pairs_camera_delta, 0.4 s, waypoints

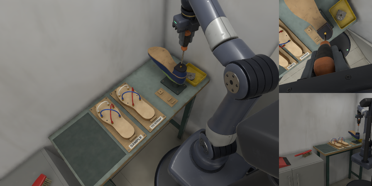R 188 -214 785, 7 55 83, 92 -35 15, 29. Base. Camera 884, -7 -55 -83

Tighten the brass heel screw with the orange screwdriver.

position x=+1 y=-1 z=+0 rotation rx=-3.4 ry=-24.5 rz=-37.2 grip=-29
